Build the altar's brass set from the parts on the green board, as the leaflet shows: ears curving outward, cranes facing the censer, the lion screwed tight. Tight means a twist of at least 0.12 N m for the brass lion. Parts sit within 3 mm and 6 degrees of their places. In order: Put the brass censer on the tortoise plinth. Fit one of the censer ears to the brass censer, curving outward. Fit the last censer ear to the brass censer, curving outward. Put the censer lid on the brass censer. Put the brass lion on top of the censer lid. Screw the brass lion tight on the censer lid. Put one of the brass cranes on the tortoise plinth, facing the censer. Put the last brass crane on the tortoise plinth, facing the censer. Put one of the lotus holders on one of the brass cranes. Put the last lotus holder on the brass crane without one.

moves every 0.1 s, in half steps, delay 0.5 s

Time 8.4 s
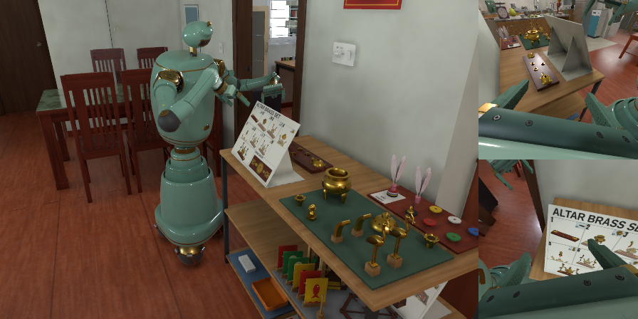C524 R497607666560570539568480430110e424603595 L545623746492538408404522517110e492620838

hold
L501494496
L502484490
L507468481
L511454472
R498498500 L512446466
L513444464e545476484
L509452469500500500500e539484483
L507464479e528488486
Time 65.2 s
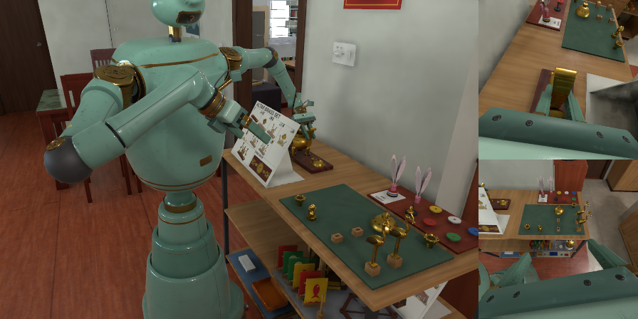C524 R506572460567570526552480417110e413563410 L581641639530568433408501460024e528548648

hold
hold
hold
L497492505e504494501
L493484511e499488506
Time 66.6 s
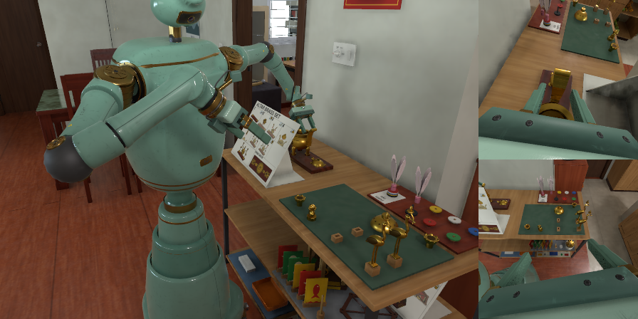C524 R506572460567570526552481417110e413562410 L580632641530568433408501460061e522541652

L538498384494496499500
L534506383496498499500
L533512382496498499500
L531516382
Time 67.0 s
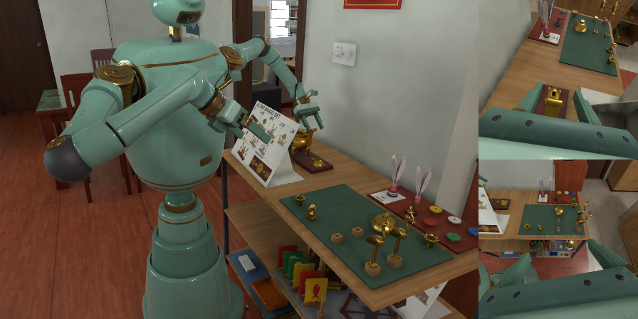C524 R506572460567570526552480417110e413562410 L586626624533566433410502457061e520536653

L529518381499500498500
L529520381499500498500
L529520381496500499500
L527520381
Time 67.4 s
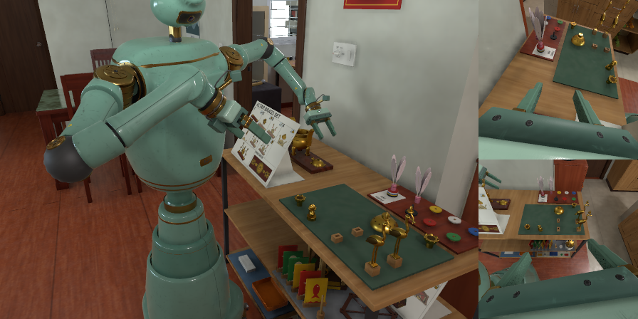C524 R506572460567570526552480417110e413562410 L593627602535564432411501455061e524538651

L529520381498500500500
L531520382497498497500
L531524382
L528528383498496500500
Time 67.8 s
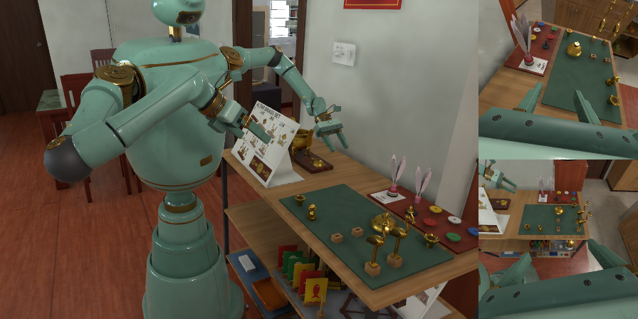C524 R506572460567570526552480417110e413562410 L600631572535562430411500455061e536549642

L530530384498496500500
L532534386499496498500
L531536390499494498500
L528534402499494498500
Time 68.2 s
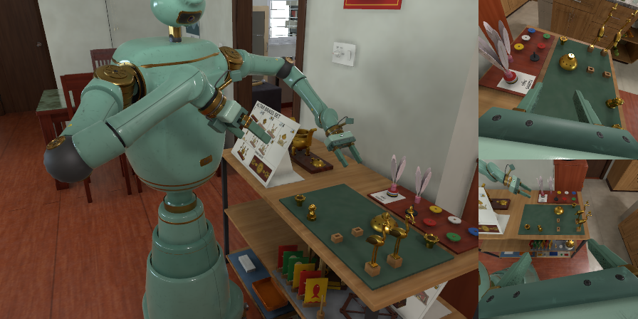C524 R506572460567570526552480417110e413562410 L606636546536561429411500455061e547559628

L524528419499496498500
L515520446500496500500
L509512469
L506506483500498498500
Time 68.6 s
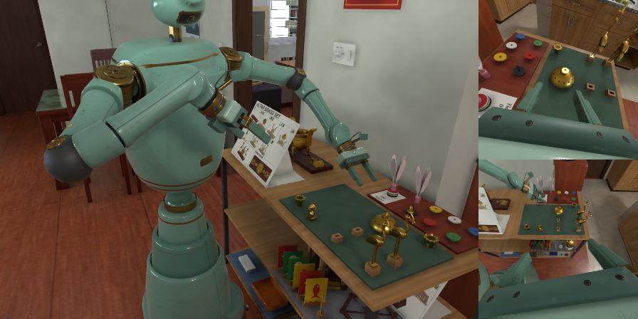C524 R506572460567570526552480417110e413562410 L611642524538559429412499452061e554565613

L502504490
hold
hold
hold
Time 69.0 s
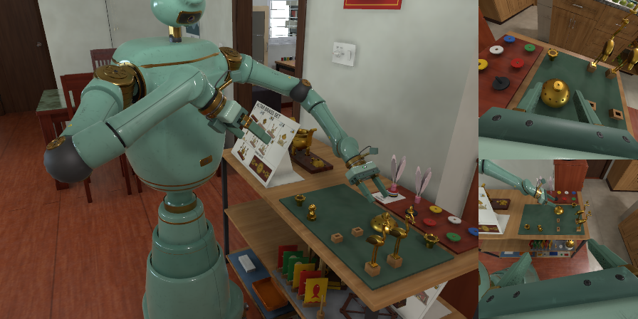C524 R506572460567570526552480417110e413562410 L615647508540558429414499450061e557573595

hold
L500500500
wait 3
L503504497
L507512489
L508522483
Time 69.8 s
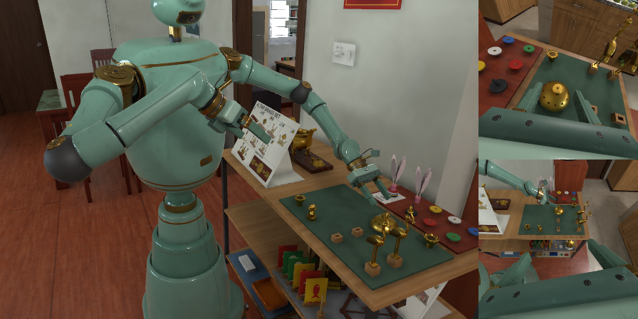C524 R506572460567570526552481417110e413562410 L616648506541558430414500449061e557574591

L509526481
L511526482
L510524484
L507522487
L507518489
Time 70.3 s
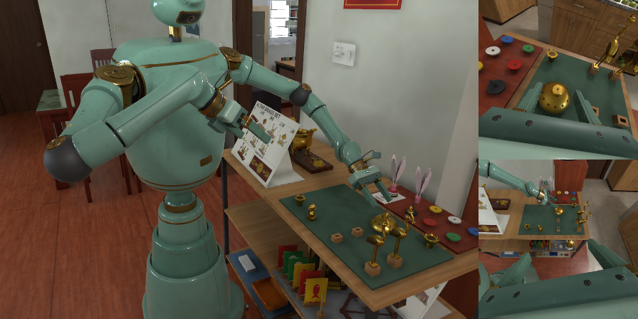C524 R506572460567570526552481417110e413562410 L617651504541558430414500449061e556577588

L504516493
L503510495
hold
hold
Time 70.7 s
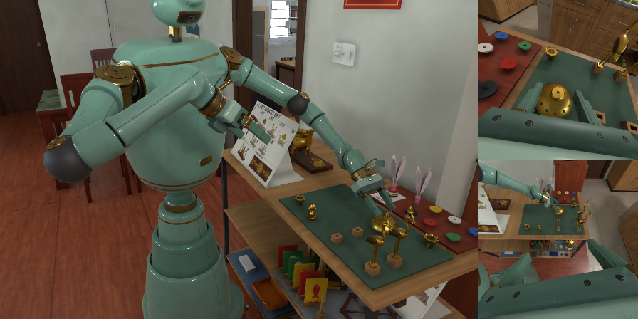C524 R506572460567570526552481417110e413562410 L619656500541558429414499449061e553583579

hold
L500500500502500500460
L500500500502500500460
L498498500500500500460
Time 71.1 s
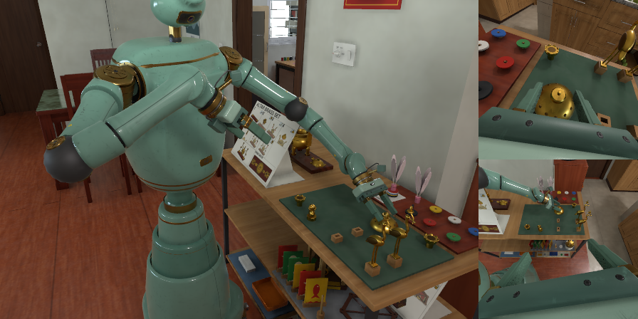C524 R506572460567570526552481417110e413562410 L620659498541558430414500449061e551586575

L498502501500500500473
hold
hold
L500496500
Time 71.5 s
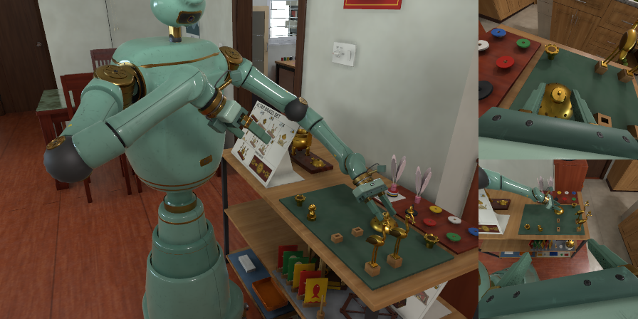C524 R506572460567570526552481417110e413562410 L620659498541558430414500449034e551586575

L500488500
L500476500
L500464500
L500456500
L500452500
